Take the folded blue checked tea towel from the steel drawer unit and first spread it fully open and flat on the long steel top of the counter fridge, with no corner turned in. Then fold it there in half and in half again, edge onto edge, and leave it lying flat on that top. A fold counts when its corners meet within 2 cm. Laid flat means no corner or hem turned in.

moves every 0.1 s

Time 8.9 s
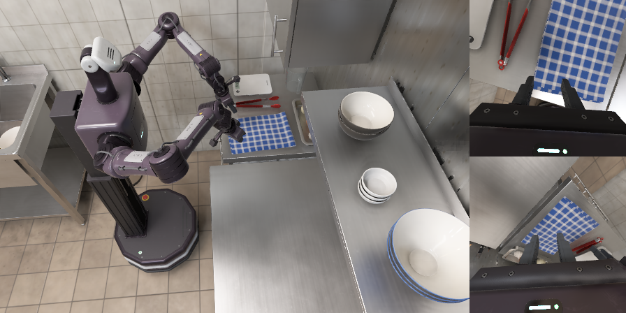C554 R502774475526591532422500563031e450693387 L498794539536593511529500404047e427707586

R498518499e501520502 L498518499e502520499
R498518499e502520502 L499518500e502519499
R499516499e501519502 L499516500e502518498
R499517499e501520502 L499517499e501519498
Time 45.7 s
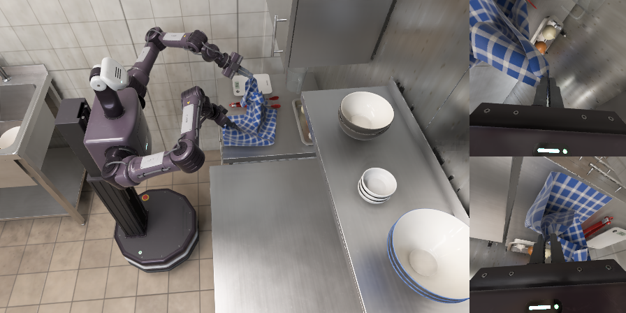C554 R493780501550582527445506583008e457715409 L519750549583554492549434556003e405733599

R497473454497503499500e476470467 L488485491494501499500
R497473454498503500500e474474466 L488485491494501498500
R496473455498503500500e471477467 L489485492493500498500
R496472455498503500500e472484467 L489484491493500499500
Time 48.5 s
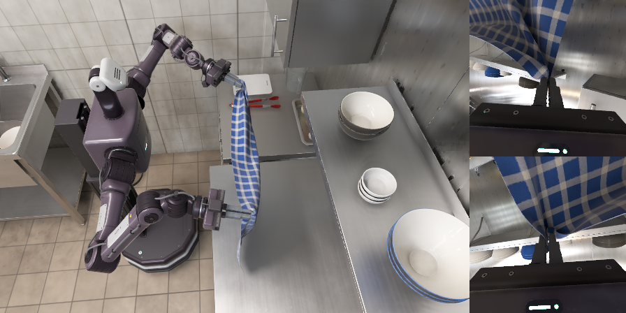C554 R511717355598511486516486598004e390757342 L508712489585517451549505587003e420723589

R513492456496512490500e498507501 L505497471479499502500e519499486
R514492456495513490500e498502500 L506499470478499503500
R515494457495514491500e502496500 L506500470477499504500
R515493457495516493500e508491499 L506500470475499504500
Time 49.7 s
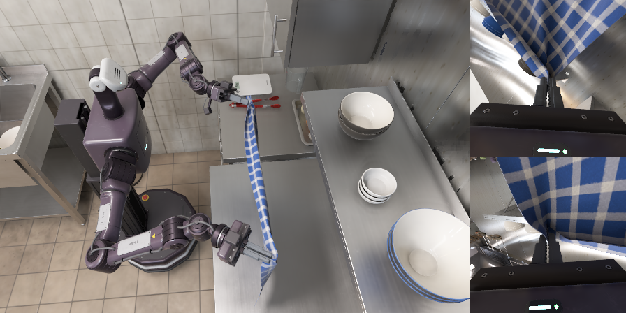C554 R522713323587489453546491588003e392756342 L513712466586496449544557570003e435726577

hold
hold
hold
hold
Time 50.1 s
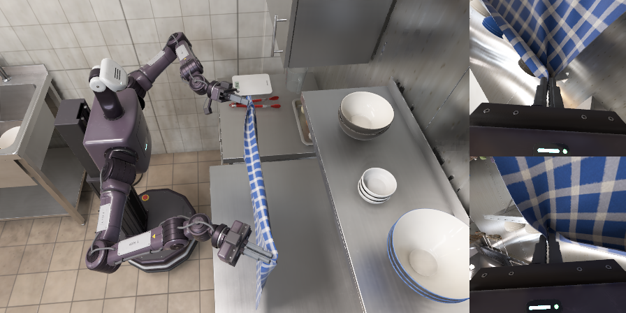C554 R522713323587489453546491588003e392756342 L513712466586496449544557570003e435726577

hold
hold
hold
hold
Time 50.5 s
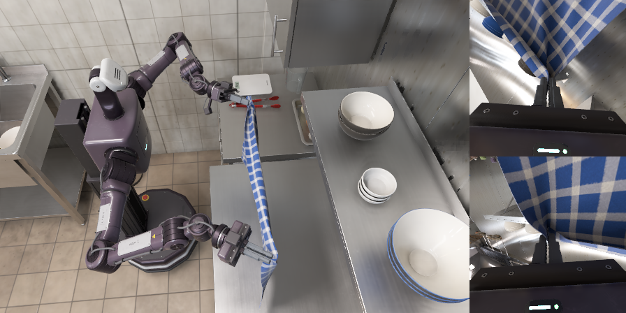C554 R522713323587489453546491588003e392756342 L513712466586496449544557570003e435726577

hold
hold
hold
hold
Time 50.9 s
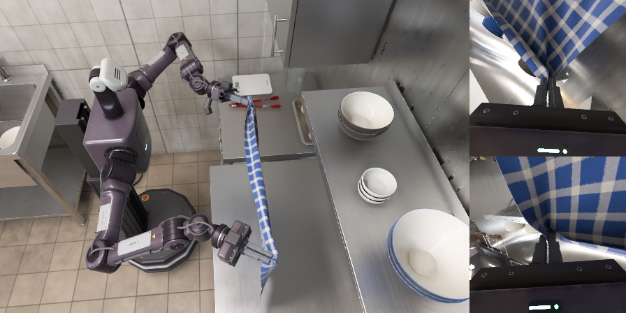C554 R522713323587489453546491588003e392756342 L513712466586496449544557570003e435726577

hold
hold
hold
hold
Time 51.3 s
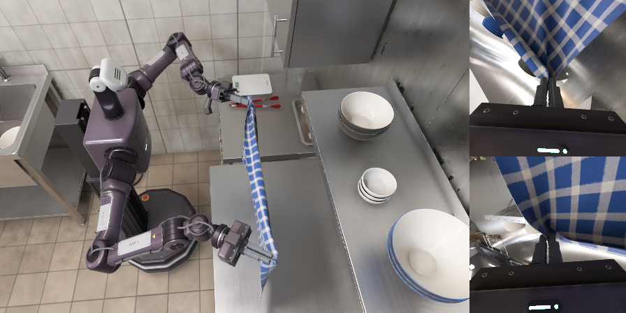C554 R522713323587489453546491588003e392756342 L513712466586496449544557570003e435726577

hold
hold
hold
hold
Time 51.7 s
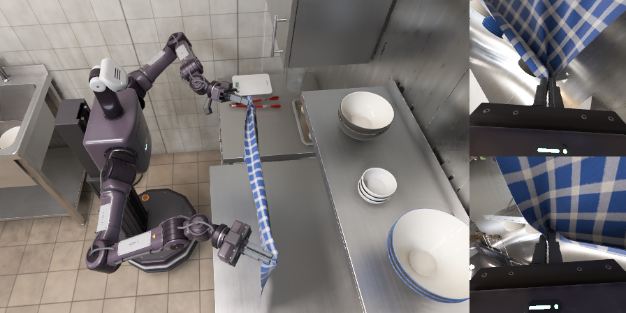C554 R522713323587489453546491588003e392756342 L513712466586496449544557570003e435726577

hold
hold
hold
hold
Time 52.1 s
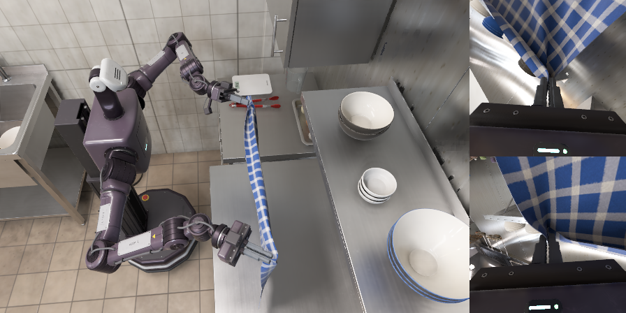C554 R522713323587489453546491588003e392756342 L513712466586496449544557570003e435726577

hold
hold
hold
hold
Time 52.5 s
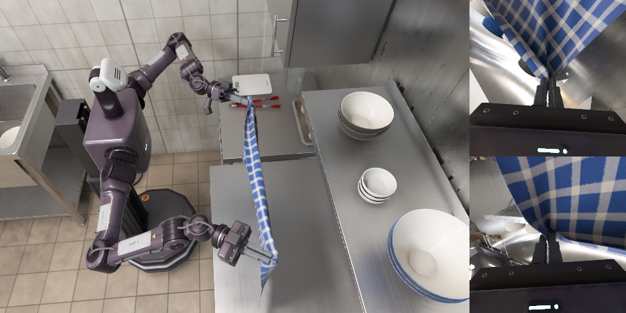C554 R522713323587489453546491588003e392756342 L513712466586496449544557570003e435726577

hold
R519497502498501497500 L521500505493501499500
R540497504496501495500 L544500506486503498500e511522497
R551499506495501494500 L556502508484502496500e515520490
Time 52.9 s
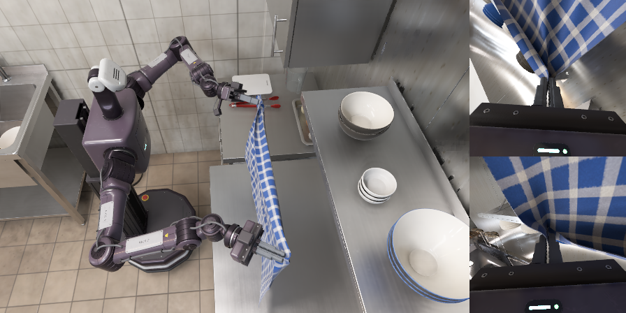C554 R530712323587484453546491588003e398750342 L522711467585490448546564562003e438731577

R549498505493500493500 L555501509484499494500e519520483
R545497504492500493500 L550499508487497492500e521520478
R543496503491501494500 L548497507490495490500e522517472
R544497504491501496500 L548497507495493491500e521510467
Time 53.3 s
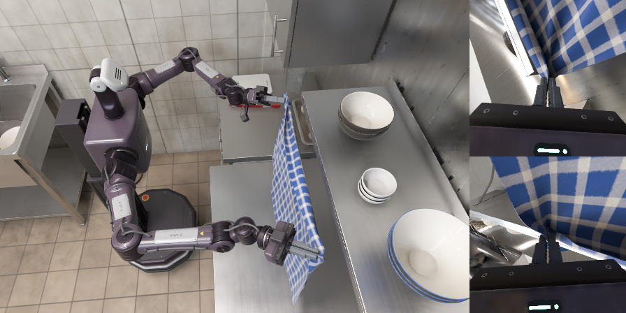C554 R556712325584469456546499589003e416738347 L549712469584469456551570550003e447738567

R546498505493502499500 L548499508499492493500e518505466
R547498505494503501500 L548498509502492495500e516502464
R546498505496503502500 L546498509504493497500e514501463
R537499504497503501500 L537497508504494498500
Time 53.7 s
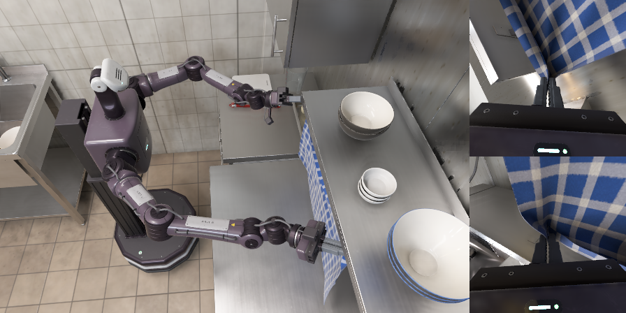C554 R575711326583466456548506587003e438733361 L568712470586466463550566556003e454739552

R524501503499502501500 L526499506504495498500
R507509501502502502500 L509508505504497501500
R492520499505502504500 L494519504504499504500
R483534498508501507500 L485533504506501506500e496504516
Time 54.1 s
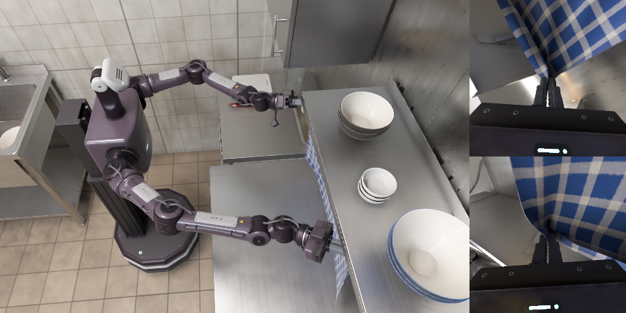C554 R580718327584472453550505587003e444735366 L574719471588471463546564561003e455741548

R479544499509501509500e480504480 L481544503507501509500e493504520
R475548499509501511500e477504479 L476547503507501510500e493506522
R471547498509502513500 L471547502507501511500e492508523
R467543497509502513500 L466544502506501511500e491506522
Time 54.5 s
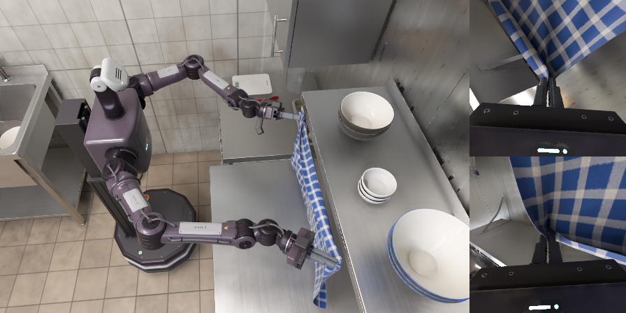C554 R569740327586493450551502586003e432737355 L562740470591489459538565566003e452743559

R465541497508501514500 L463541502506501510500e490503521
R464541497508501514500 L462540501506501510500e491506518
R464540498508501513500 L463541501506500510500e492507515
R464541498507501513500 L463542501507501509500e493504512
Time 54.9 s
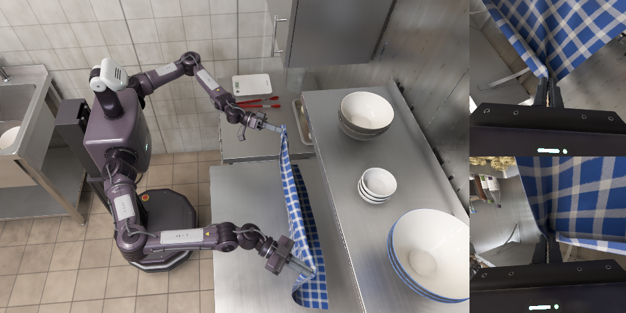C554 R554758326585516450551502586003e418741347 L546758469590506458529564571003e447745568

R464541498506501513500 L463542501508502509500
R464539498506500513500 L462539501509503509500
R463538498506500513500 L461539501510505508500e493504511
R462537498505500512500 L461537501512507508500e493500510
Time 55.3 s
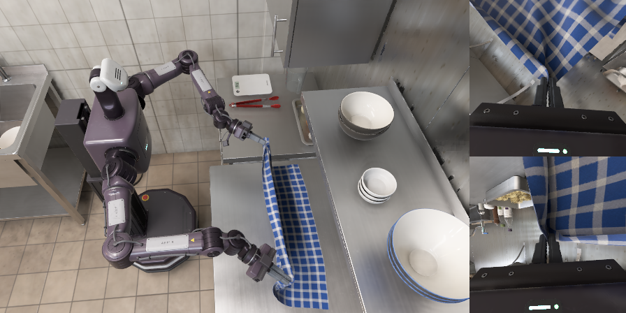C554 R541774325581534452550504587003e407746343 L532774468587521455526559576003e443747574

R461535497504501512500 L462536501514509508500e494497508
R460534497504501512500 L462534500516512507500e495495507
R460532497504501511500 L461534501517514508500e495492506
R460532498504501511500 L460533502519515508500
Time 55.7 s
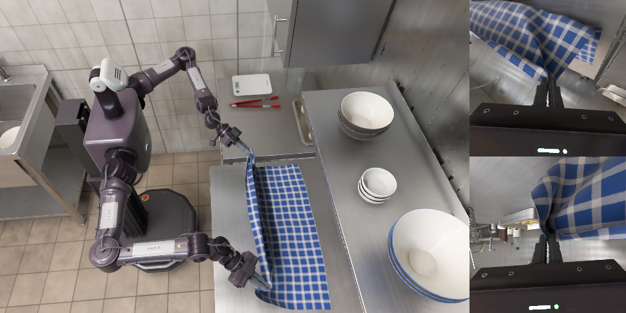C554 R522791323573552455549507587003e396751342 L513791467572544447535543583003e440745577

R459532498504501512500 L460532501520515508500
R459530497504501511500 L460532501521515509500
R459530496504501511500 L459532501522515509500e509484486
R458530497504501511500e481511502 L459531501523515509500e512482481
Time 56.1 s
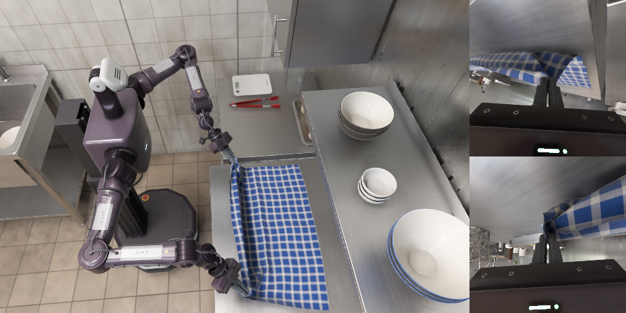C554 R505805322563566459547510587003e386755342 L495805466553567449551523583003e442741575

R458530497504501511500 L460531501523514509500e515485475
R459529497504501511500 L460531502522512508500e517487469
R459528498504501511500 L460530503522512508500e517488465
R459525498504501512500 L459526503521512508500e516490463
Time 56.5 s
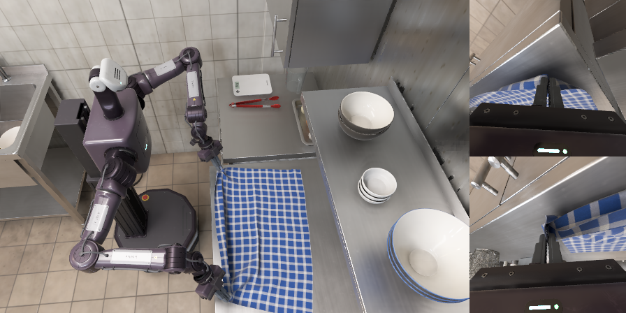C554 R487818321551578463546512588003e377760343 L478818464536587465564505576003e449735562

R459522498504501513500 L460523502518512508500e513493465
R459520498503501514500 L460522502516512508500
R462516498503501513500 L463519503515511507500
R476509499502501508500 L477510504510507504500
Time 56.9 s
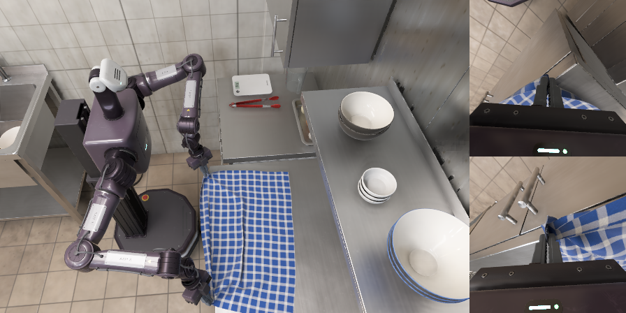C554 R472826320535588468544515589003e373760344 L462827463522595479576497565003e454734548

R490503499 L491503504
hold
hold
L499500505
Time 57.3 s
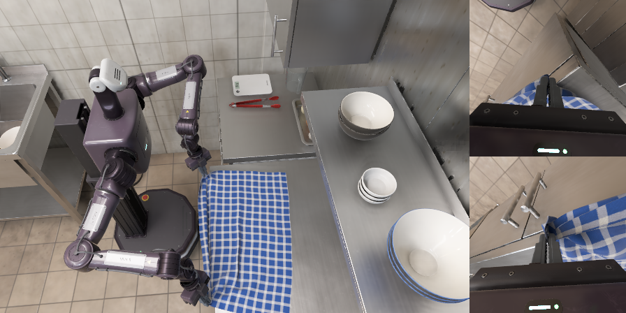C554 R471827320534588468544515589003e373760344 L462827463521596480576497565003e454734546

hold
hold
hold
L499499501500500500500
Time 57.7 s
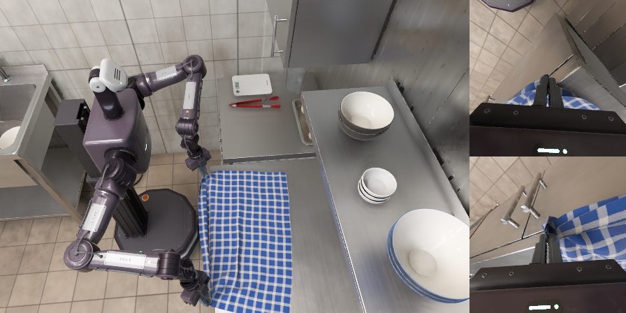C554 R471827320534588468544515589003e372760344 L462827463521596479576497565003e454734546

hold
hold
hold
L499500504501500500509
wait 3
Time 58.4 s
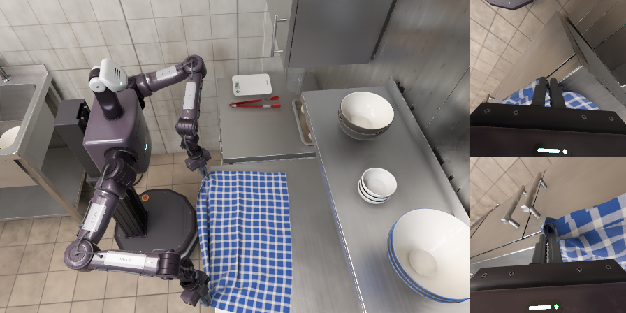C554 R471827320534588468544515588003e373760344 L462827462522595479576497565007e455734546

R499498502 L499499503501501500511
hold
L499499502500500500511
hold
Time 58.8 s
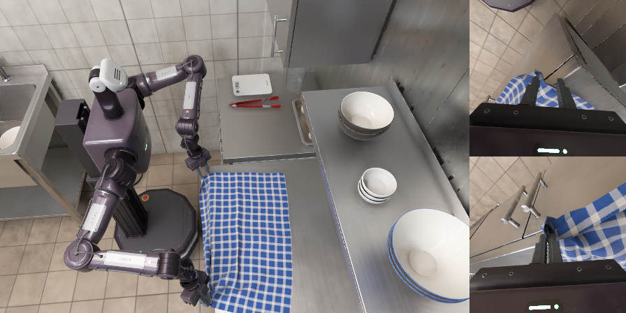C554 R471827320534588467544516588003e372760344 L462827463521596479576497565034e454734546

L499498501
L500483502502500500500
L501463503501500500506
L510461500499499500500
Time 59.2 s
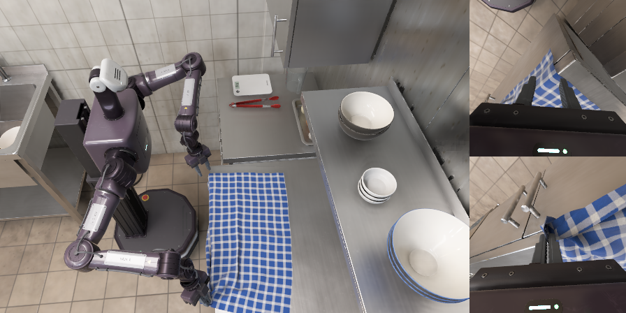C554 R471827320534588467544515588003e372760344 L462819464521596480576496565040e453730547

L523471496496497499507e495489505
L537484492494494497500e498496502
L547495489492492495508e502506498
L551500488492491494500e504510497
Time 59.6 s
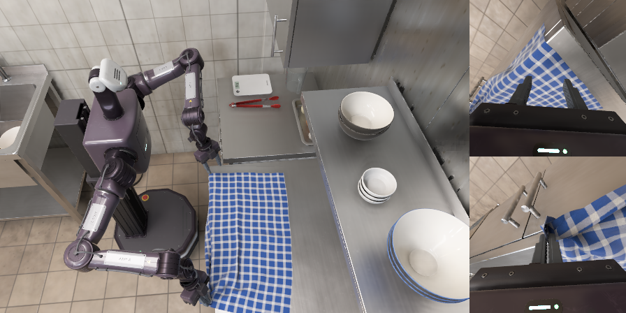C554 R471827320534588467544515588003e373760344 L478811460527593475571499571055e452728549

L552500488492491493507e505510493
L552499488493491492500e506511489
L551500489494491492508e506511486
L550502490494491492500e506511484
